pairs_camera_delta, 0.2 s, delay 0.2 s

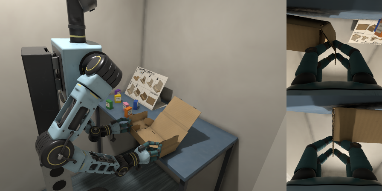R 75 262 854, 81 -18 56, -58 -38 72, 0, tips 19 -8 130, 19 3 130, -19 3 129, -19 -9 131. L -84 171 1050, 82 -18 55, -58 -31 76, 0, tips 20 3 130, 19 -9 131, -19 -2 129, -19 10 131. Base. Camera 1457, 6 -92 -39

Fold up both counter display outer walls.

R: position x=+13 y=+25 z=-14 rotation rx=+1.4 ry=-0.1 rz=+0.5 thumb thumb_x=-1 thumb_y=+31 thumb_z=-21 index index_x=+0 index_y=-38 index_z=-38 middle middle_x=+0 middle_y=-38 middle_z=-36 ring ring_x=+0 ring_y=+44 ring_z=-40 | L: position x=-16 y=+5 z=+27 rotation rx=-1.2 ry=-0.7 rz=-1.0 thumb thumb_x=-2 thumb_y=-30 thumb_z=-23 index index_x=+0 index_y=+44 index_z=-39 middle middle_x=+0 middle_y=+36 middle_z=-34 ring ring_x=+0 ring_y=-45 ring_z=-40 | base forward=+0 left=+0 turn_left=+0.0
